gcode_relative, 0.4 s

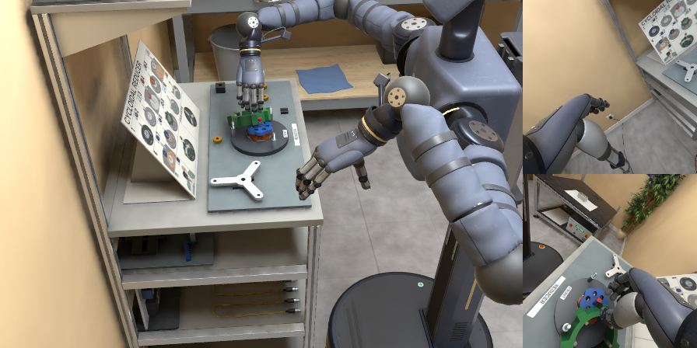R 474 -290 129, -2 3 -100, 1 100 2, 22, tips 15 29 125, 21 68 125, 4 64 126, -12 65 122, -28 67 109. L 340 301 335, 0 0 -100, -100 0 0, 96, tips 15 12 123, 21 -106 124, 4 -106 125, -13 -107 122, -28 -104 102. Base. Camera 481 1111 1053, -1 -76 -65, -100 3 -2

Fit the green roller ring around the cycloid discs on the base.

T1 G91 G1 X5.0 Y-13.0 Z-4.4 A3.7 B2.8 C-12.0 S96.0
T1 M100 (thumb) 0.1 -32.8 -3.0
T1 M100 (index) 0.0 32.7 -2.6
T1 M100 (middle) -0.1 34.8 -2.7
T1 M100 (ring) 0.1 32.1 -1.8
T1 M100 (little) 0.8 28.9 -7.5
